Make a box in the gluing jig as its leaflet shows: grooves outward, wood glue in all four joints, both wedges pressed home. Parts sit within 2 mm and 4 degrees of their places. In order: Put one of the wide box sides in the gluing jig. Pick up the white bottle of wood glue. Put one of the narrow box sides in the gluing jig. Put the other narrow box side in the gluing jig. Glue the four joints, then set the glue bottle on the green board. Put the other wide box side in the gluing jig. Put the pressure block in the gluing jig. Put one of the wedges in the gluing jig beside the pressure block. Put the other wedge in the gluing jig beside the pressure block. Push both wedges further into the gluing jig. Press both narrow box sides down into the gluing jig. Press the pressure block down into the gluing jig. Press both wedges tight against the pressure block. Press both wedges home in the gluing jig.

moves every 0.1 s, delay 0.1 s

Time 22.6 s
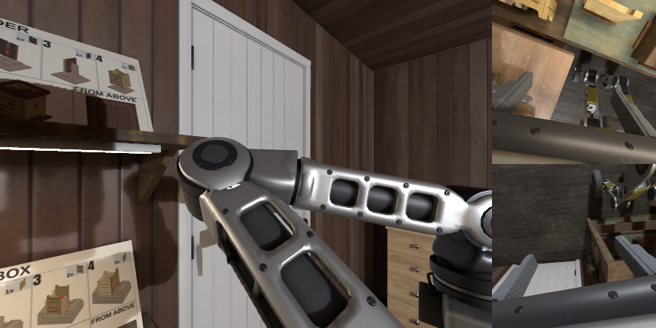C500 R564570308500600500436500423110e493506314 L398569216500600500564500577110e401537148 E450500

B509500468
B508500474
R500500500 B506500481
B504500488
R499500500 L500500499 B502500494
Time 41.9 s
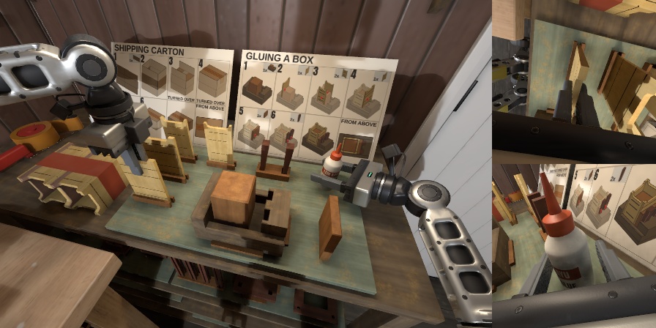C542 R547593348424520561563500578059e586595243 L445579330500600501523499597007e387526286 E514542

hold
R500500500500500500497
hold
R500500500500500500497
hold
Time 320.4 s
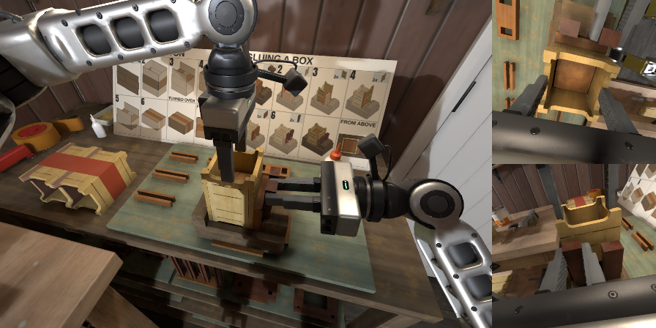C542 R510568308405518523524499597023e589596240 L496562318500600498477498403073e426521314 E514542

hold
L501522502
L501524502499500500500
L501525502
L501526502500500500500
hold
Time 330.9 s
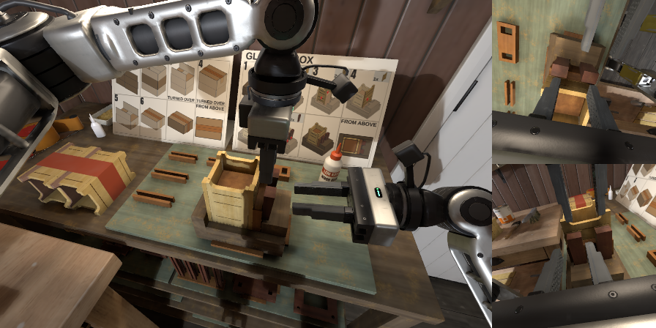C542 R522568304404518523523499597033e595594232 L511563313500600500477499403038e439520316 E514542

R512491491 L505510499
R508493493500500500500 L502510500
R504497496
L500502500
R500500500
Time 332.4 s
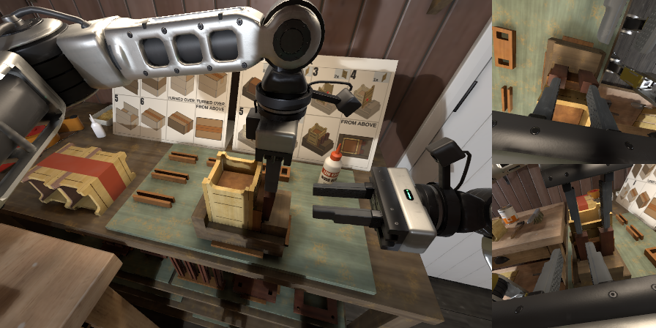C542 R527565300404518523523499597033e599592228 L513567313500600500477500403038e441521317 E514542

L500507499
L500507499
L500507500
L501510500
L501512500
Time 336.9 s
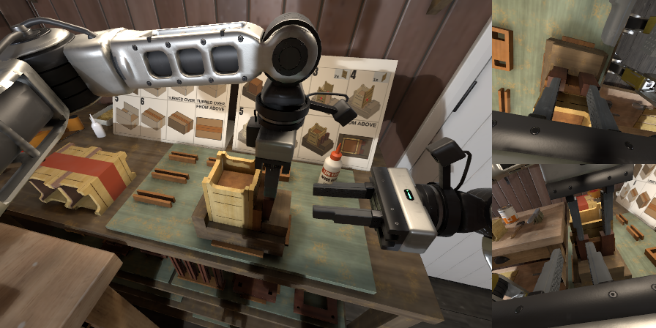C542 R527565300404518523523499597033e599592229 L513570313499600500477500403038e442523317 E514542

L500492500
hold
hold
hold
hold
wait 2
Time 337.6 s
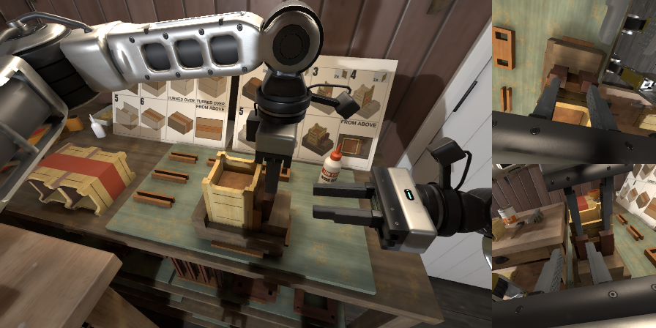C542 R527565300404518523523499597033e599592228 L513568313500600500477500403038e441522317 E514542

hold
L499498500500500500462
L497495500
L494494501
L491496502e491495498
L489498503
L489499503
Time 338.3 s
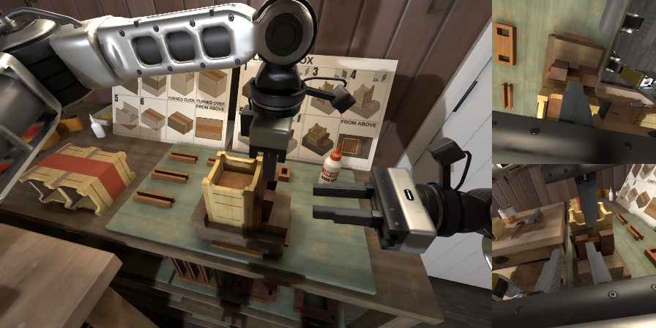C542 R527565300404518523523499597033e599592228 L510566313500600500477500403000e439521316 E514542

L490501502
L492502502
hold
hold
hold
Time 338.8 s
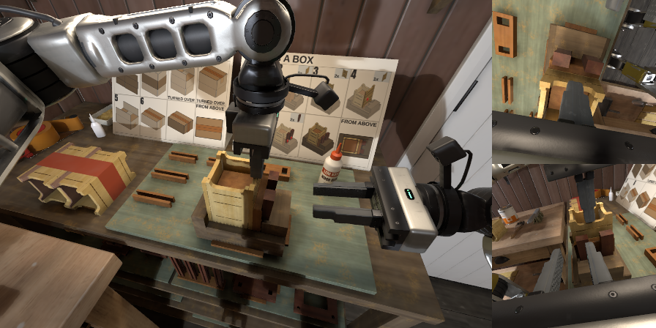C542 R527564300404518523523499597033e599592229 L506566314500600500477500403000e434521316 E514542

L500503500
L500506500
L499508500
L499508500
L499511500
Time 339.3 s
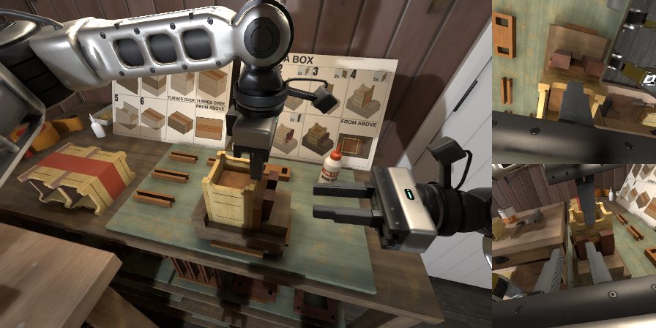C542 R527565300404518523523499597033e599592229 L506567315500600500477500403000e434522316 E514542

L499514500
L499517501
L499520501
L499522501
L499524502
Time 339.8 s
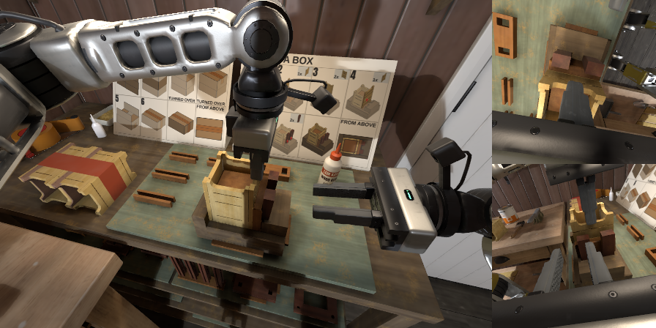C542 R527565300404518523523499597033e599592229 L506567315501600501477501403000e434522317 E514542

L499526502
L499528502
hold
hold
hold
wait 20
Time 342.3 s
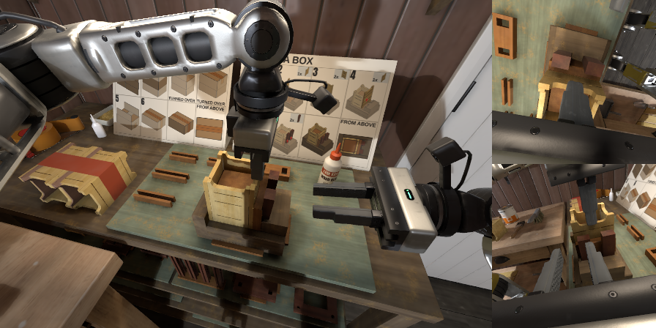C542 R527564300404518523523499597033e599592230 L506567315501600501477501403000e434522317 E514542

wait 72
L498523502
L498518501
L498512501
L498506500
L499502500
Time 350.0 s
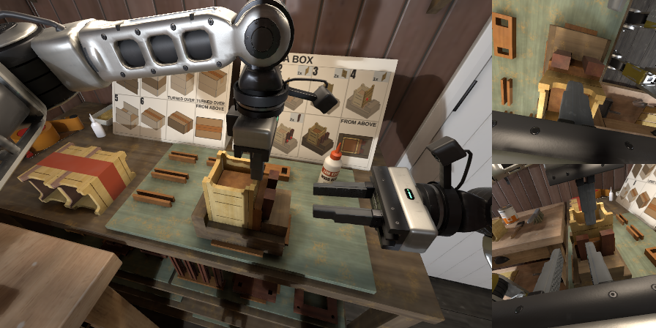C542 R527564300404518523523499597033e599592229 L506567315500600500477500403000e434522316 E514542

L501498500
L505497502
L510498504
L514501505
L514503506
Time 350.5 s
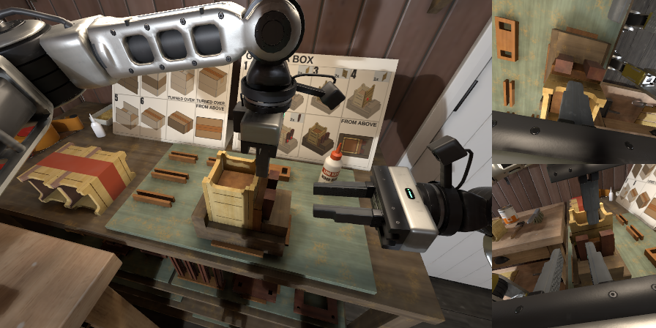C542 R527564300404518523523499597033e599592229 L509566315500600499477499403000e437521316 E514542

L512505506
L509507506
L506507504
L503506502
L501504501
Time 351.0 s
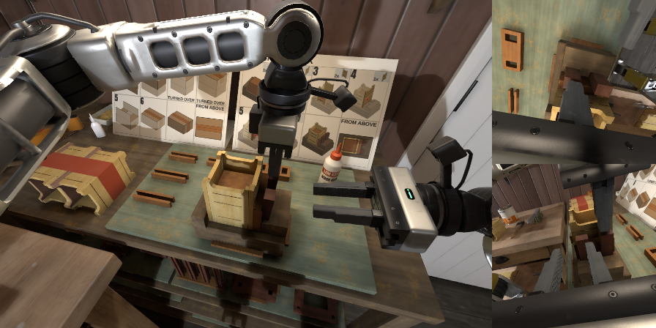C542 R527564300404518523523499597033e599592229 L514568318500600499477499403000e442522317 E514542

hold
hold
hold
L500504501
L500507501e499500500
L500509500
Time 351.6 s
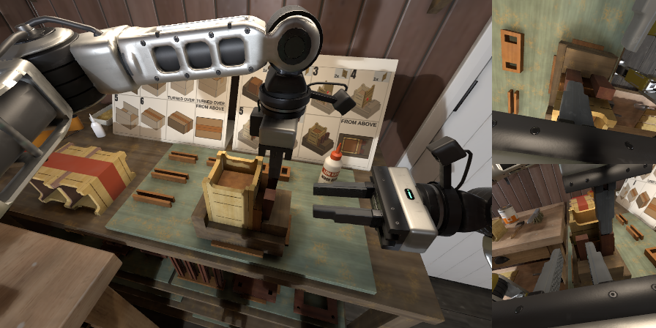C542 R527564300404518523523499597033e599592229 L514569318500600500477500403000e443523317 E514542

L500510500
L500514501
L500517501
L500520501
L500523501
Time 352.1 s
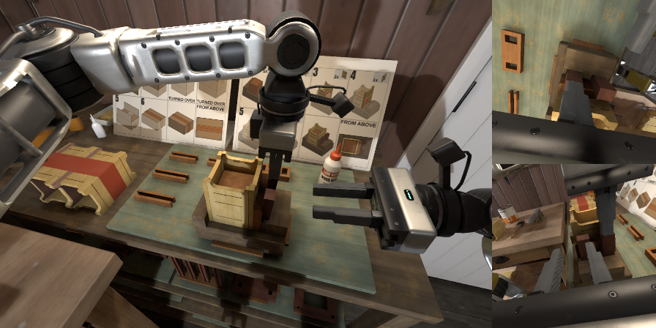C542 R527565300404518523523499597033e599592229 L514571319500600500477500403000e443523318 E514542

L500525502
L500527502
hold
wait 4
L500522501
L500516501
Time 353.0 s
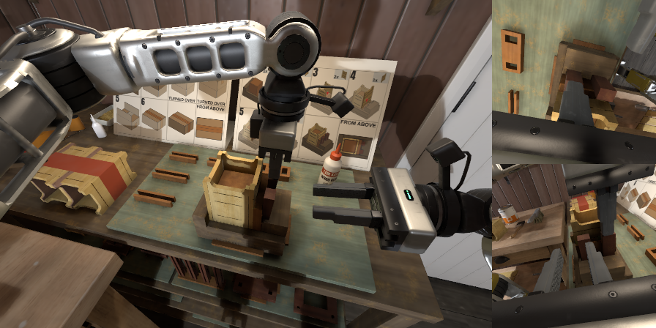C542 R527565300404518523523499597033e600592229 L515571320500600501477501403000e443524318 E514542

L500509501
L500503500
L499499497
L498495494
L497494488
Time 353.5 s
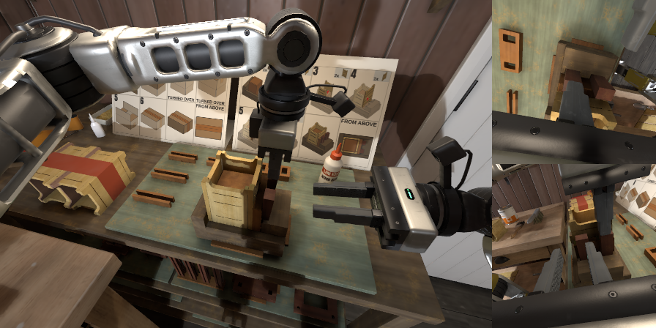C542 R527564300404518523523499597033e599592228 L514570318499600499477499403000e442523317 E514542

L496497483
L496500482
L496502482
L496503486e497498499
L498505491
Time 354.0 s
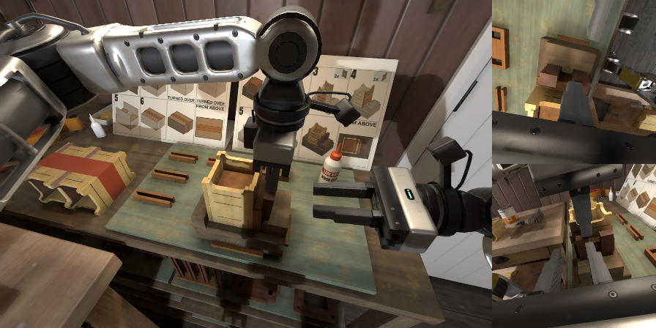C542 R527564300404518523523499597033e599592229 L512569309500600500477500403000e441522317 E514542

L499506496
L500508499
L500511500
L500514501
L500518501
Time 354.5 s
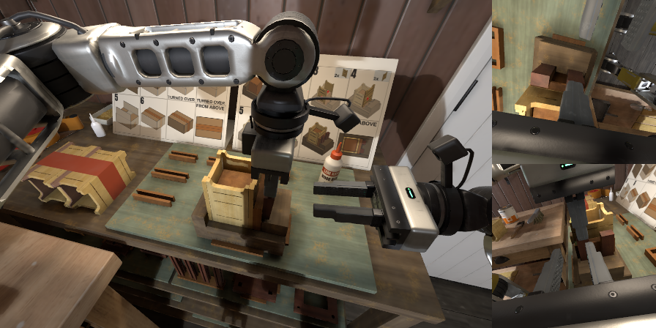C542 R527564300404518523523499597033e600592229 L512570308500600500477500403000e440522317 E514542

L500521501
L500524502
L500527502
hold
hold
hold
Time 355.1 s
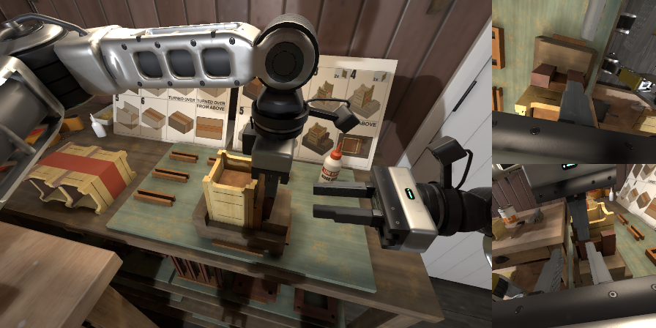C542 R527564300404518523523499597033e600592230 L512570308500600501477501403000e441522318 E514542

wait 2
L500522502
L500516501
L500509500
L500502500
L500494499
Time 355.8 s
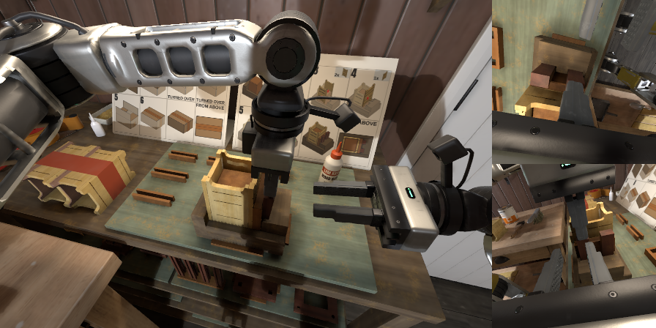C542 R527564300404518523523499597033e599592229 L512569308500600500477500403000e440522317 E514542

L500486499
L500482499
L500484500
L500491501
hold
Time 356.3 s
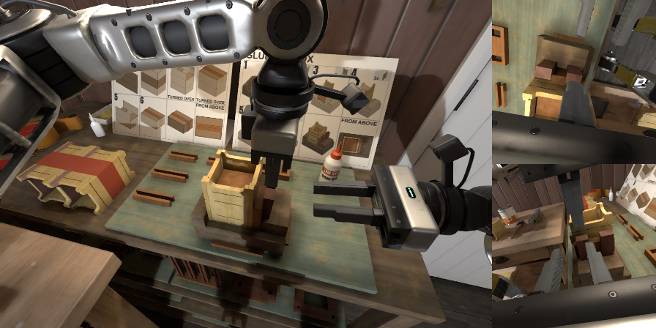C542 R527564300404518523523499597033e599592229 L511562307500600500477500403000e441519316 E514542

hold
hold
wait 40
L498500503
L496500506
L494500509
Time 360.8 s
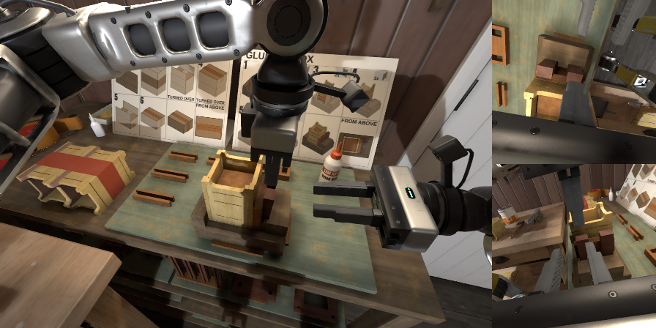C542 R527564300404518523523499597033e599592229 L511562308500600500477500403000e440519316 E514542

L493500511e491498499
L492501512
L492502510
L493505507
L495507505
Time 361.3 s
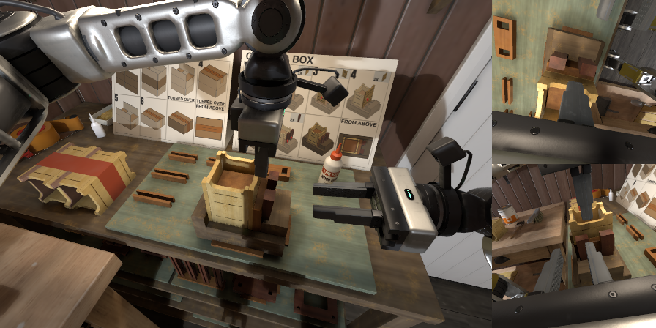C542 R527565300404518523523499597033e599592229 L508563313500600499477499403000e436520316 E514542

L497509502
L499510501
L500510500
L500511501
L500516501
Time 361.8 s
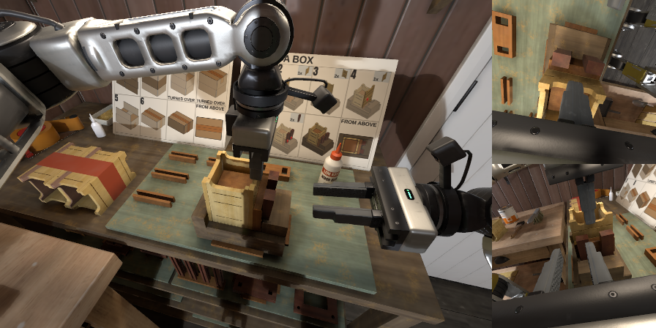C542 R527565300404518523523499597033e599592229 L506567315500600500477500403000e434522316 E514542

L500520502
L500524502
L500528502
L500529502
hold
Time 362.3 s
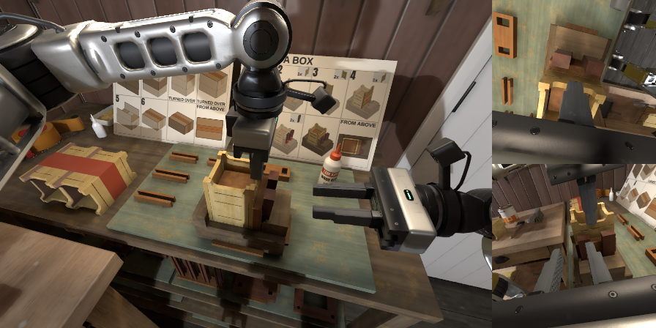C542 R527565300404518523523499597033e599592229 L506567316501600501477501403000e434523317 E514542

L501502503499500500514
L501502503500500500505
hold
L499502500
hold
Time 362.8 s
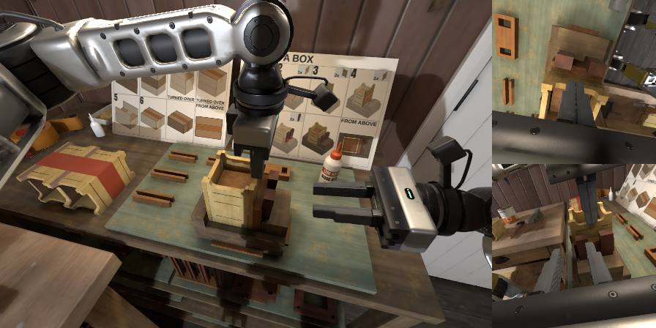C542 R527564300404518523523499597033e599592229 L506567315501600501477501403000e434522316 E514542

R500501501 L500501500
L500500500
L500499500
R502499499 L500494500
R504498498 L499487500
R506497496 L499482499
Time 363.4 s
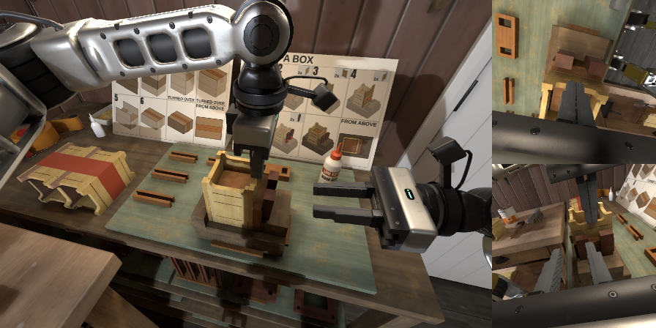C542 R527564300404518523523499597033e599592228 L506566315501600500477501403000e434522316 E514542

R507496495 L498482499
L499489500
hold
hold
hold
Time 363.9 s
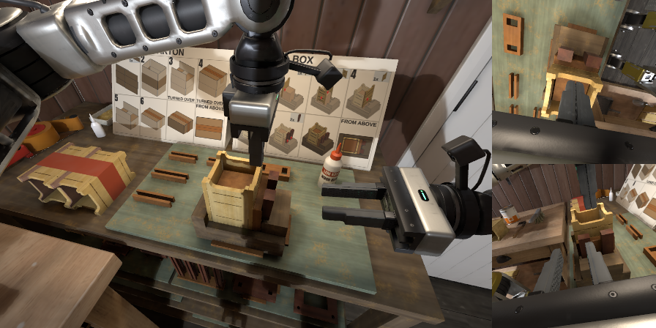C542 R530563298404518523523499597033e601591227 L506559315501600501477501403000e434519315 E514542

R504496497500500500540 L494493498500500500540
R509493493500500500540 L487485498500500500540
R510492490500500500540 L478483497500500500540
R509492490500500500540 L471487496500500500540e472488490
R508493491500500500536 L465490496500500500540e465486485
